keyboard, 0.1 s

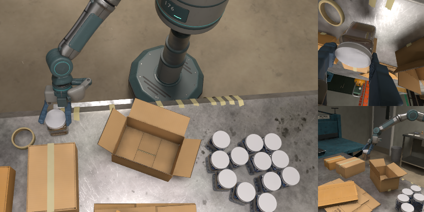R -193 1223 434, 4 87 -50, 100 0 7, 78. Camera 1408, 11 92 38, 99 -12 0

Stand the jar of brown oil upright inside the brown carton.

> d17 r16 s4 e2 x39
